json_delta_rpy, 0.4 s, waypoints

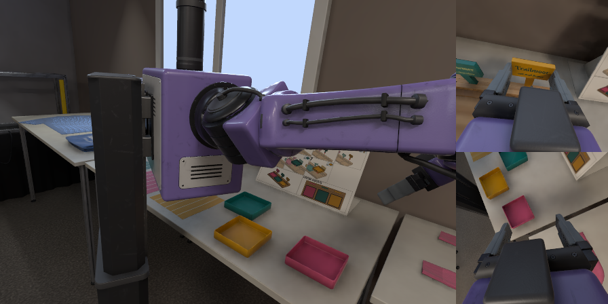R 471 -278 246, -11 63 -77, 99 17 0, 94. L 388 520 125, 85 40 -34, 43 -90 0, 79. Base. Camera -112 -601 473, 40 87 -29, 92 -40 8

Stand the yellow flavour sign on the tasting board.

{"right": {"position": {"x": -0.2, "y": -0.1, "z": 0.0}}, "left": {"position": {"x": -0.6, "y": -1.1, "z": -2.3}, "rotation": {"roll": 0.1, "pitch": 0.1, "yaw": 0.0}, "grip": 0.74}}
